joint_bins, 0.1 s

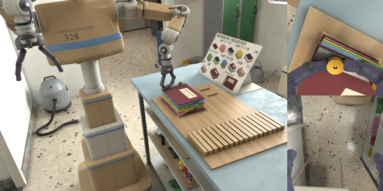R joints 126 7 -125 61 -85 45 44, 471 -217 394, 0 0 -100, 0 100 0, 126, tips 0 -74 146, 0 74 147. L joints 58 70 -86 120 -71 -22 73, 247 394 80, 0 0 -100, -46 89 0, 18, tips 0 18 129, 0 -17 130. Torso joints 652. Base. Camera 1374 -109 679, -85 26 -46, 34 93 -10

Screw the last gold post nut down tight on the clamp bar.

128 128 128 128 128 128 128 255 128 128 128 128 128 128 128 128 128 128 129 127 85 7 128 128 128 128 128 128 128 128 128 128
